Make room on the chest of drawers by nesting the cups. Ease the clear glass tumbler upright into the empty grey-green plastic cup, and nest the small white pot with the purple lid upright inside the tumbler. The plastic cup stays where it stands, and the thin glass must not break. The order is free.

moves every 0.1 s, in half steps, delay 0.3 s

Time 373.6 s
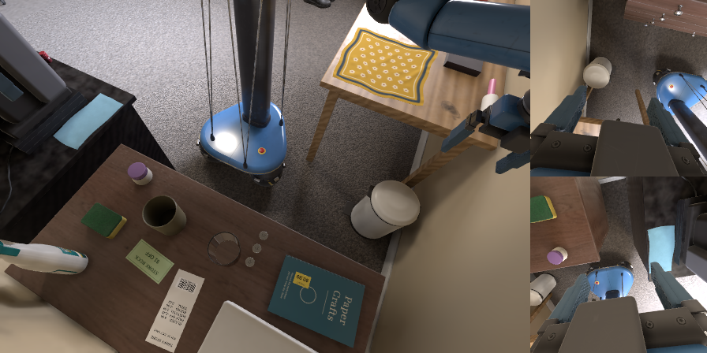C564 R351608355500600500411500546094e386571423 L604606312500600500411500546094e560566376

hold
L488500493
L471504484496502498500
L448508472494502498500
L429510461492502497496
L415512454492504497500
L407514453492504497500
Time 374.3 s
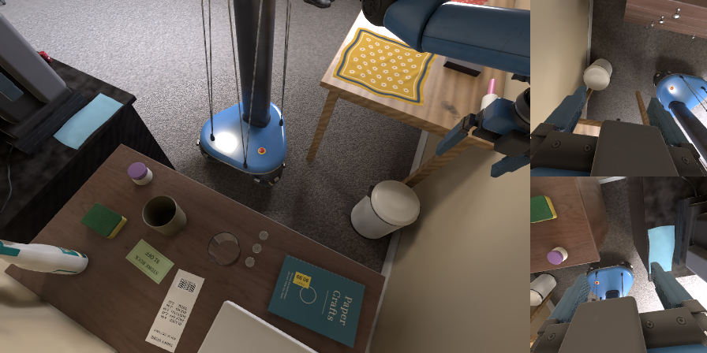C564 R351608355500600500411500546094e386571423 L598607308501600498411502546094e556568375

L405514457490504497500
L404514461488504497497
L404514465490504499500
L402514469490504499500
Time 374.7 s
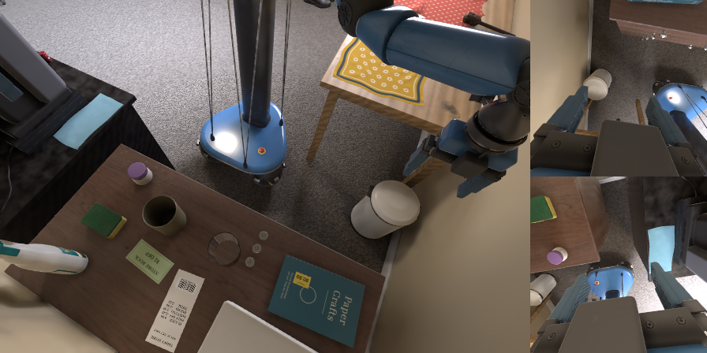C564 R351608354500600500411500546094e386571423 L578610297504600491413507548090e545573373

R500498502 L400514475490504499500
L399514477490504501497
L399516483490504503500
L397516487488506503500
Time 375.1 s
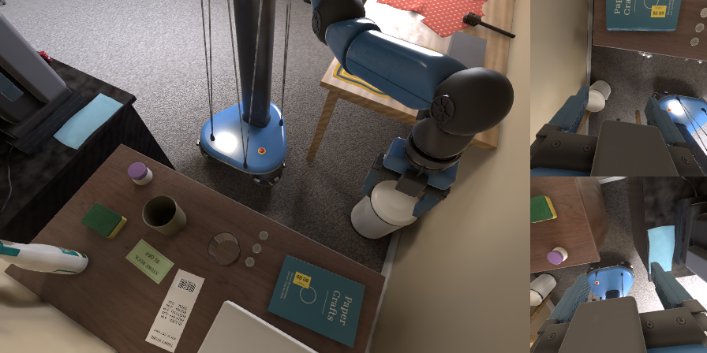C564 R351608355500600500411500546094e386571423 L556613290505598483414513550087e533578374

L396516493488506503500
L398518497490504503497
L398520501490504503500
L397520505490504505500
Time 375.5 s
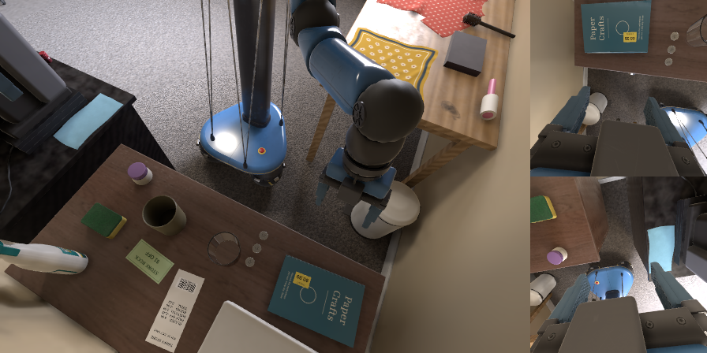C564 R351608355500600500411500546094e386571423 L533617286502597475416516552084e523583377

L397522511490504505500
L399522515489506507497
L398522519491506507500
L400524523491506507500
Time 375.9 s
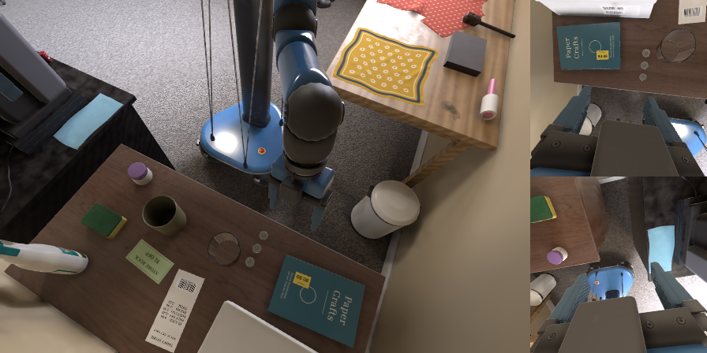C564 R351608355500600500411500546094e386571423 L510622286499595467417517553081e514588382

L402526527491506507500
L404526531491504509497
L405528535491504511500
L407530540493506510500
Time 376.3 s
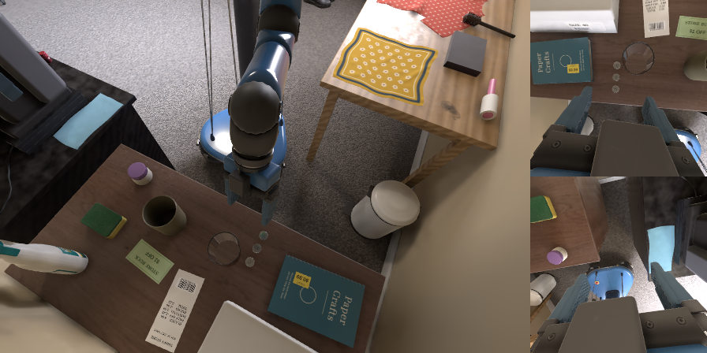C564 R351608355500600500411500546094e386571423 L487627291493592461419517556078e506593390

L409528546493506510500
L410528548493506512496
L414530552493506512500
L416532556493508514500
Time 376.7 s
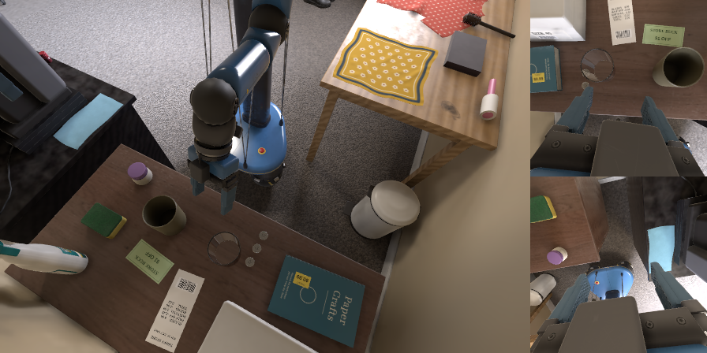C564 R351608355500600500411500546094e386571423 L466634299485589456420515558075e501597399

L418532560495508514500
L421530563495506514497
L423530565495506514500
L427534569497508514500
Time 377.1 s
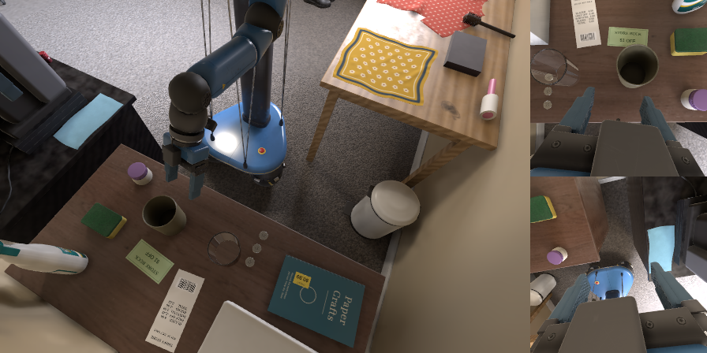C564 R351608355500600500411500546094e386571423 L444642313473584453422510561068e499601409

L431532571499508514500
L437530572499508514500
L448524560497506512500
L463518543499504508497
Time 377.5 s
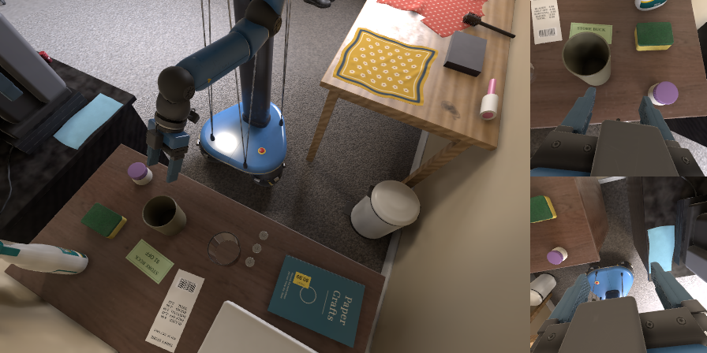C564 R351608355500600500411500546094e386571423 L428649328462579452424503565068e499604418

L480510525500504506497
L493504510
L500500502500500500497
hold
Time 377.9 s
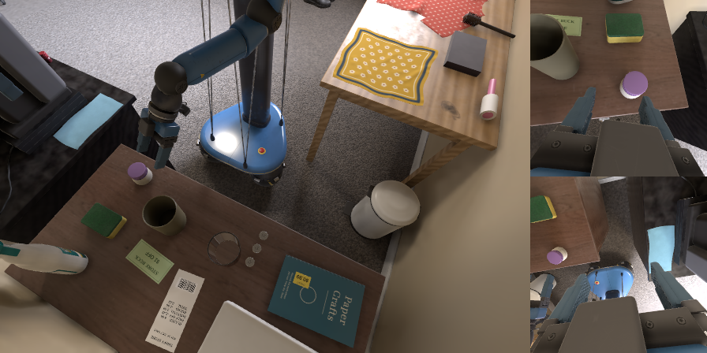C564 R351608355500600500411500546094e386571423 L421652335457577453426500567068e500605422

hold
hold
L484504495
L467510488
L455514483
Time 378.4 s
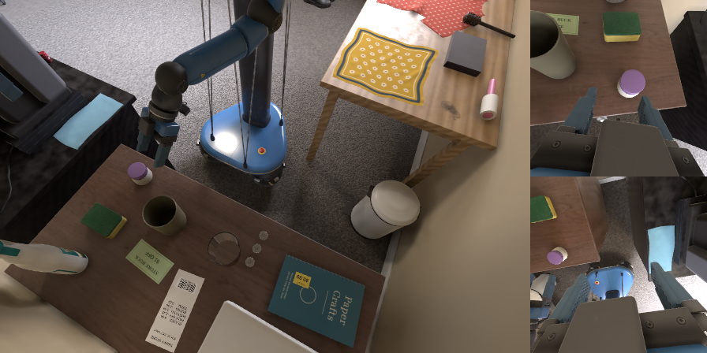C564 R351608355500600500411500546094e386571423 L421652336457577453426500567065e500605422

L449518482
L451522485
L461524487
L478524492
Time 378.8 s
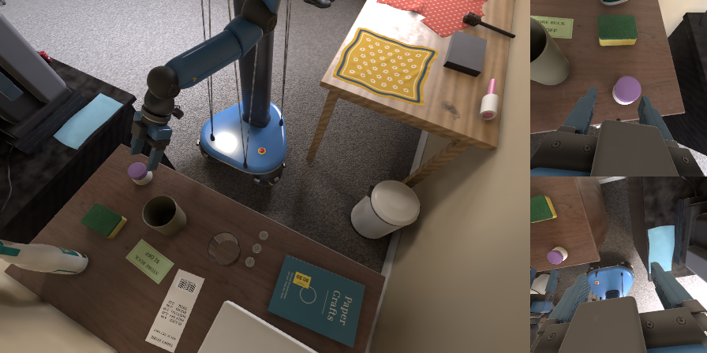C564 R351608355500600500411500546094e386571423 L413655333457577452426500567065e493602416

L494522500500500502500
L500512502
L502504500
hold
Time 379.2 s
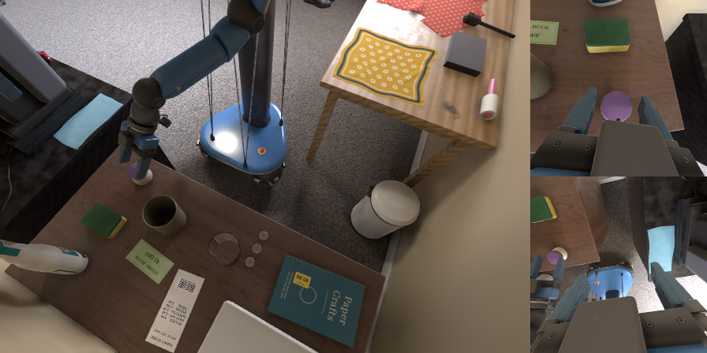C564 R351608355500600500411500546094e386571423 L406661330457577452426500567065e488600412

R500500500 L500500500500500500496
hold
hold
hold
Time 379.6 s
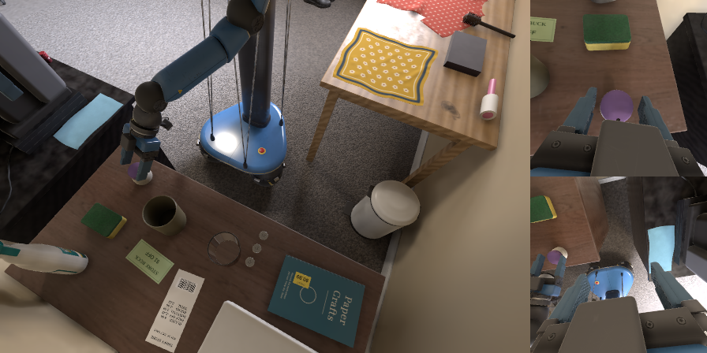C564 R351608355500600500411500546094e386571423 L406662330456576452426500567065e488599412

hold
L502498500500500500496
hold
L500500500500500500496
hold
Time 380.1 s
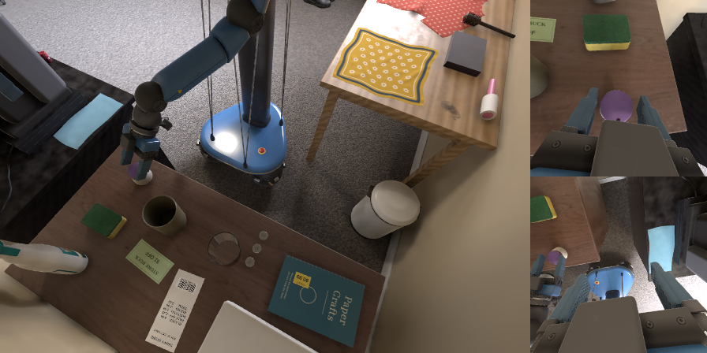C564 R351608355500600500411500546094e386571423 L406662330456576452426500567057e488600412

L500500502500500500496
hold
L500498500500500500496
hold
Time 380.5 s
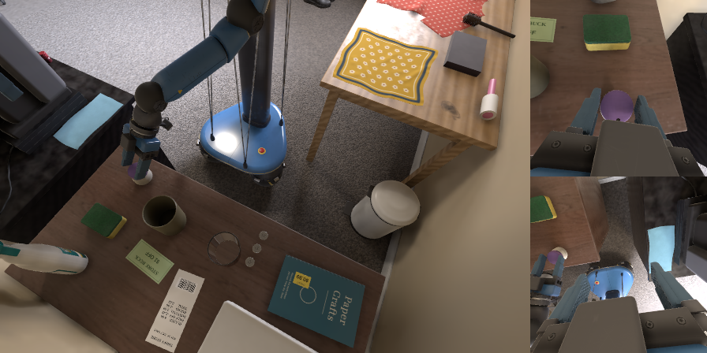C564 R351608355500600500411500546094e386571423 L406662330456576452426500567051e488600412

L500500500
hold
hold
L502480500
L506458496
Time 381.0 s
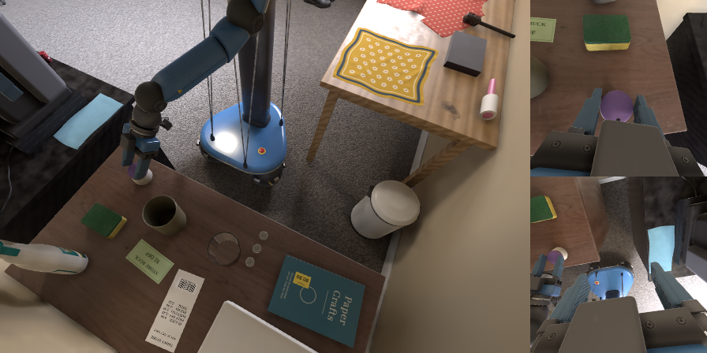C564 R351608355500600500411500546094e386571423 L406662330456576452426500567051e488599412

L517438483500494500500
L532426470500488500500
L545424459500484500500
L552428452500482500500
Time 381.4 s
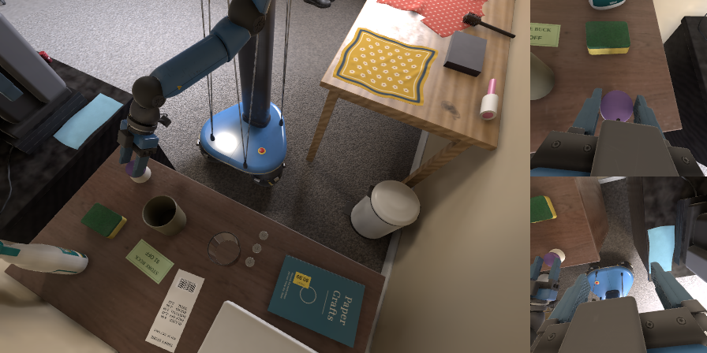C564 R351608355500600500411500546094e386571423 L408654328457576452425500566051e489600413

L558434444500480500500
L566444439500478498500
L571460433500476498500
L575476429498474500500
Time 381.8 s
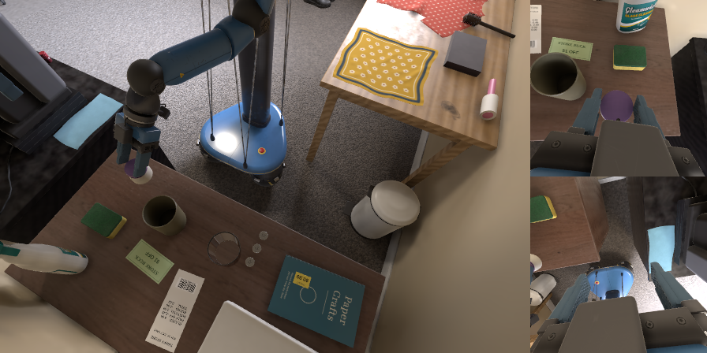C564 R351608355500600500411500546094e386571423 L419638318464576447417499555051e492600411

L579490429498474500500
L579498429500474500500
L575502431500474500500
L571502437500476500500
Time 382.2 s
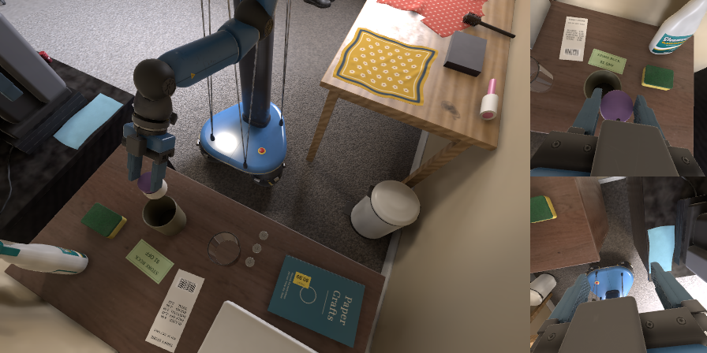C564 R351608355500600500411500546094e386571423 L436632303475576441408500539051e494599405

L556500450500480500500
L538500469500486500500
L519498485
hold
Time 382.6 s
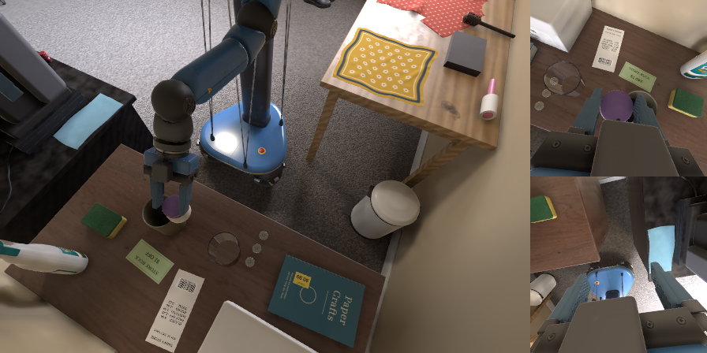C564 R351608354500600500411500546094e386571423 L452633290486577438402499522051e495596398

hold
hold
hold
L515500489
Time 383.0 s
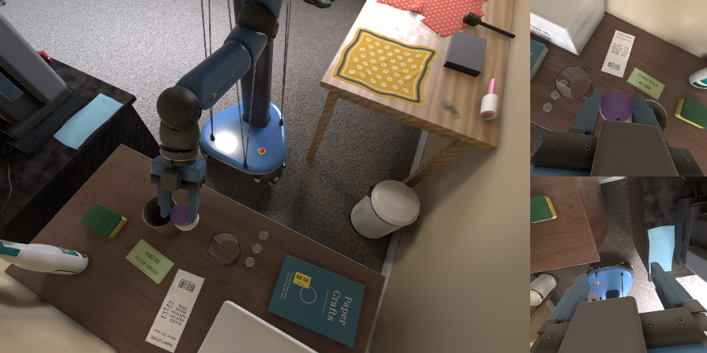C564 R351608355500600500411500546094e386571423 L454632288487577437402499519051e496595397

L532500478
L544500467
L553498460
L557498458
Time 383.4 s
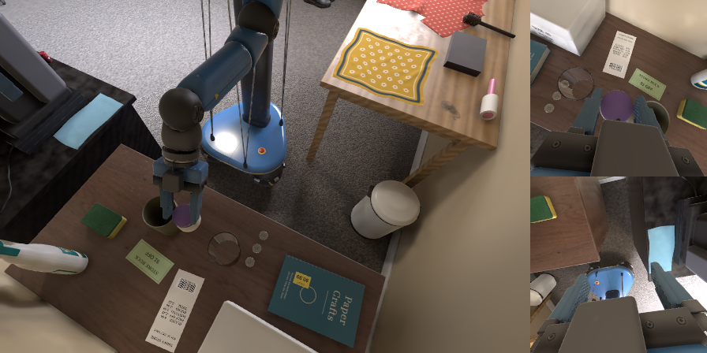C564 R351608355500600500411500546094e386571423 L458633286487577437402500519051e497595396

L555500462
L546502467
L536504474
L525510484
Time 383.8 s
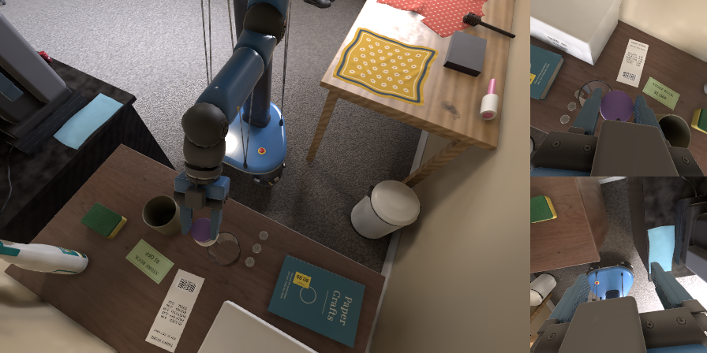C564 R351608354500600500411500546094e386571423 L470633277487577437402499519051e501592390

L517516489
L508522497
L502528500
L500536502
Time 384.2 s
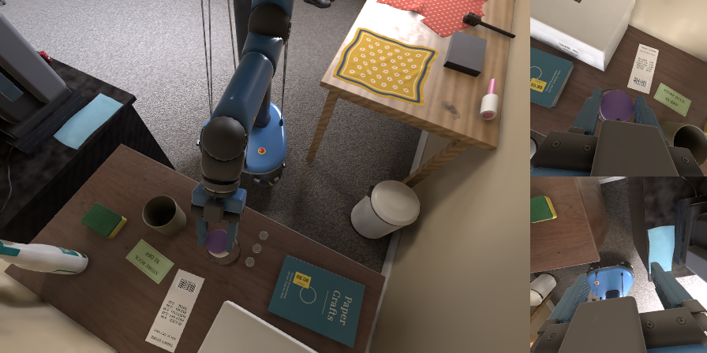C564 R351608355500600500411500546094e386571423 L476635272487577437402499519051e503591387

L500540502
L500538500
L500534500
L500526502
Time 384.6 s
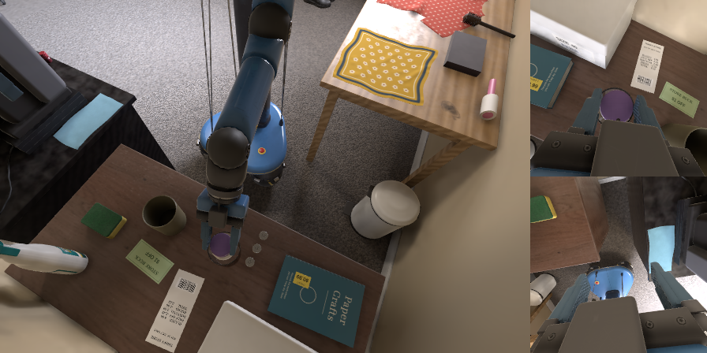C564 R351608355500600500411500546094e386571423 L476643272487577437402499519051e503590387

L500518502
L500508500
L500502500
hold
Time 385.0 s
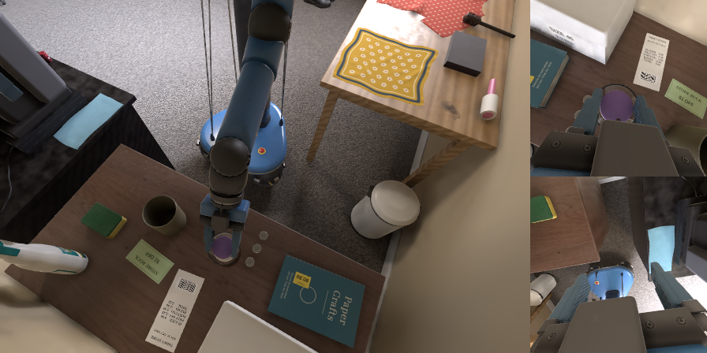C564 R351608354500600500411500546094e386571423 L476650272487577437402499519051e503590386

hold
L500498502500500500540
L500498502500500500540
L500500500500500500540
L500500500500500500540
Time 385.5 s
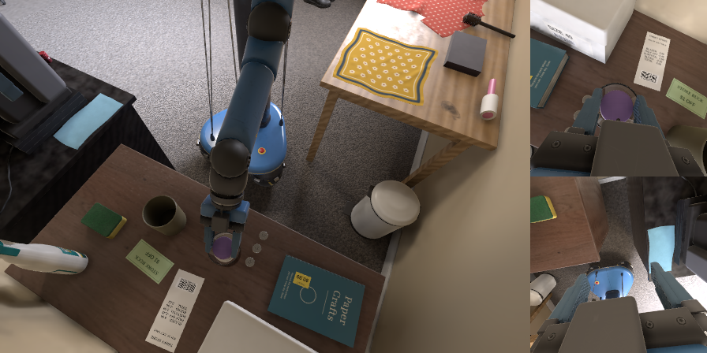C564 R351608355500600500411500546094e386571423 L476650272487577437402499519051e503589386

hold
hold
hold
L502510502
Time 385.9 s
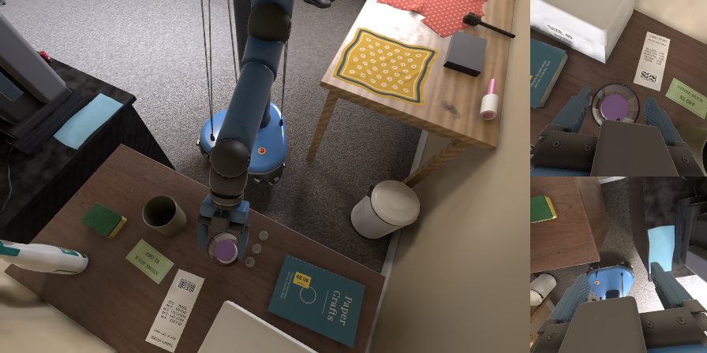C564 R351608355500600500411500546094e386571423 L476650272487577437402499519094e503589386

L502518504500498500496
L500512504
hold
hold
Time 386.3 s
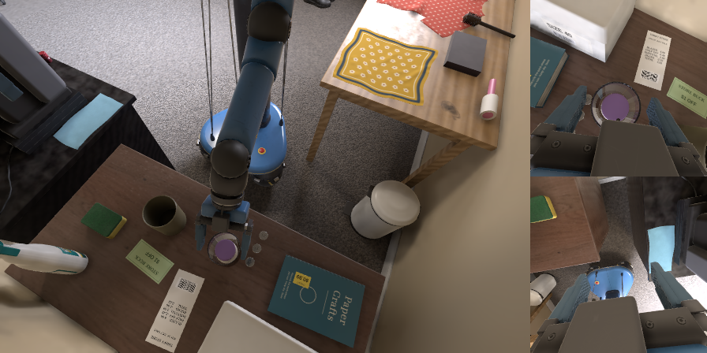C564 R351608355500600500411500546094e386571423 L476652273488577437402499518094e502589385

L500500500500500500496
hold
L502498500500500500496
hold
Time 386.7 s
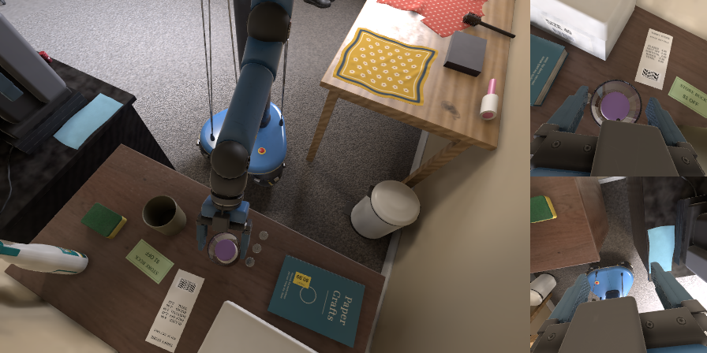C564 R351608355500600500411500546094e386571423 L476653273488577437402499518086e502589385

L500500502500500500496
hold
L500500502500502500496
hold
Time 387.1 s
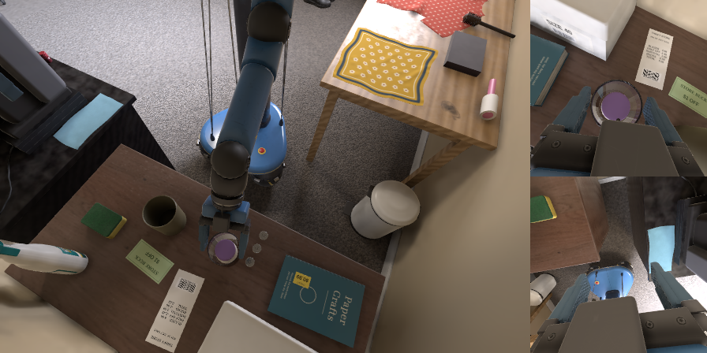C564 R351608355500600500411500546094e386571423 L476653273488577437402500518080e502589386

L500500500
hold
hold
L500482502
L500462506
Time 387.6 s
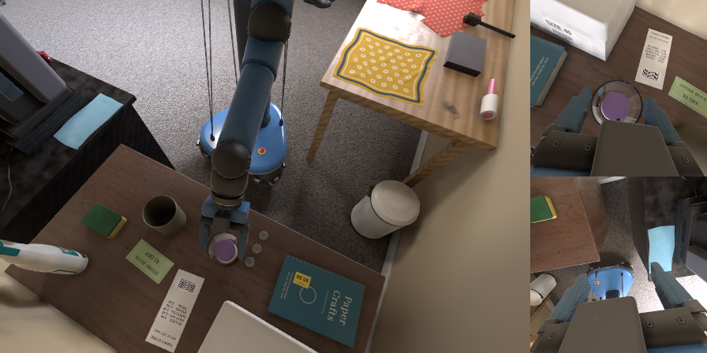C564 R351608355500600500411500546094e386571423 L476653273487577437402500519080e502589385

L497438514498504500500
L498426532500508500500
L497420548500510500500
L496422558498514500500
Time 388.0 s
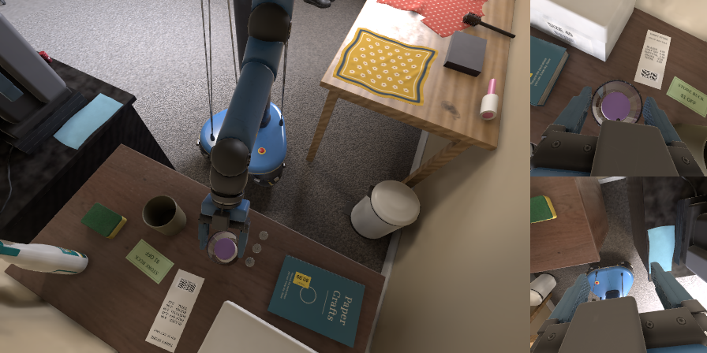C564 R351608354500600500411500546094e386571423 L476646274487577437402500520080e503592389

L494426564498516500500
L493432568500518500500
L493450574500520500500
L493468574500520500500
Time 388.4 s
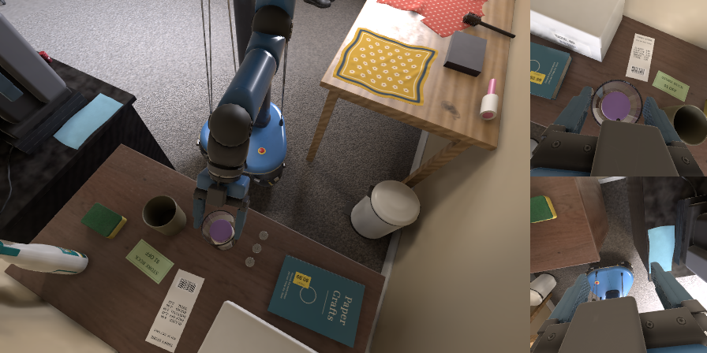C564 R351608355500600500411500546094e386571423 L475631285482577438404500528080e506598399

L494484562500516500500
L497494544500510500500
L498498524500506500500
hold
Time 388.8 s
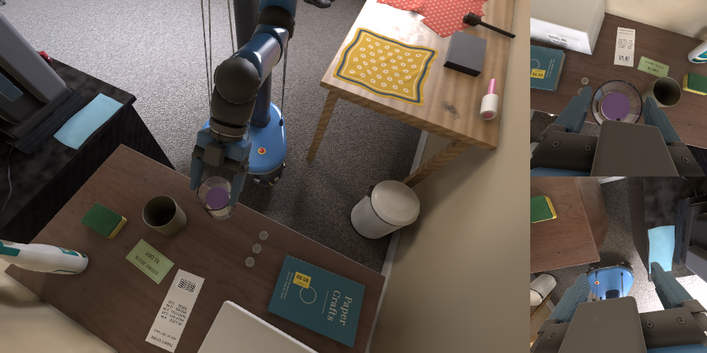C564 R351608354500600500411500546094e386571423 L473621302473577442410500543080e508603409

hold
hold
L482496497
L462496493
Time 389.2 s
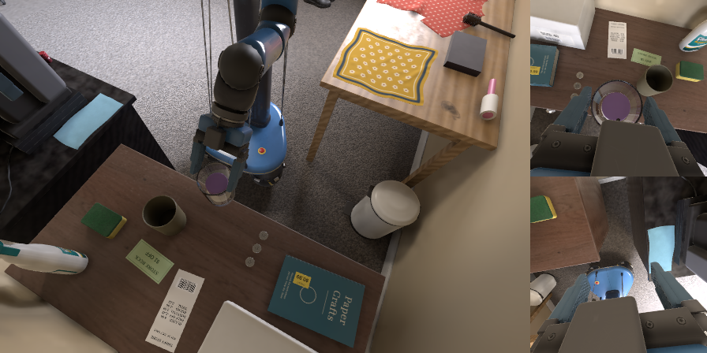C564 R351608355500600500411500546094e386571423 L473621305471577443411500545080e508603411

L445496488
L431498485500500502500
L425498485
L427496485
